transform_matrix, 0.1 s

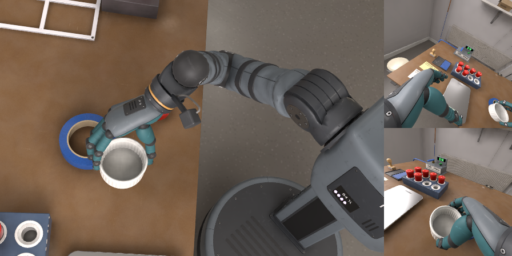R 357 -344 846, 29 33 -90, 83 -56 6, 82, tips 14 -1 124, 21 96 125, 4 95 125, -12 89 122, -27 89 109. L 492 1 1005, -20 -78 -60, -97 8 23, 96, tips 15 12 123, 21 -106 124, 4 -106 125, -13 -107 122, -28 -104 102. Camera 588 -114 1759, -37 -20 -91, -74 65 16
right matrix: 0.481 0.827 0.292 0.357 0.758 -0.559 0.334 -0.344 0.440 0.061 -0.896 0.846; gripper: 0.082; thumb: 0.014 -0.001 0.124; index: 0.021 0.096 0.125; middle: 0.004 0.095 0.125; ring: -0.012 0.089 0.122; little: -0.027 0.089 0.109
left matrix: 0.134 -0.970 -0.202 0.492 -0.624 0.076 -0.778 0.001 0.770 0.231 -0.595 1.005; gripper: 0.096; thumb: 0.015 0.012 0.123; index: 0.021 -0.106 0.124; middle: 0.004 -0.106 0.125; ring: -0.013 -0.107 0.122; little: -0.028 -0.104 0.102

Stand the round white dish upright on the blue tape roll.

right matrix: 0.591 0.732 0.339 0.361 0.674 -0.679 0.289 -0.393 0.442 0.058 -0.895 0.845; gripper: 0.067; thumb: 0.016 0.018 0.125; index: 0.021 0.084 0.126; middle: 0.004 0.090 0.125; ring: -0.013 0.089 0.122; little: -0.027 0.091 0.109
left matrix: 0.134 -0.970 -0.202 0.492 -0.623 0.076 -0.778 0.001 0.770 0.230 -0.595 1.005
